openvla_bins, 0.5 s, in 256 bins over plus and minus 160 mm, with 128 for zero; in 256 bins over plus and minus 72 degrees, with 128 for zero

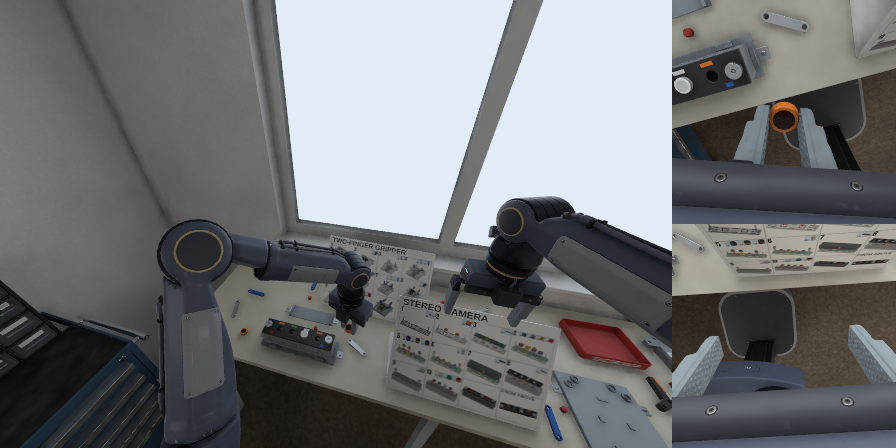R 292 181 455, 0 84 55, 97 13 -20, 110. L 37 293 641, 0 84 55, 81 33 -49, 24. Base. Camera 830, 0 -83 -55

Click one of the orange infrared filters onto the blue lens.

128 128 128 128 128 128 255 69 154 183 128 155 145 0 128 128 128
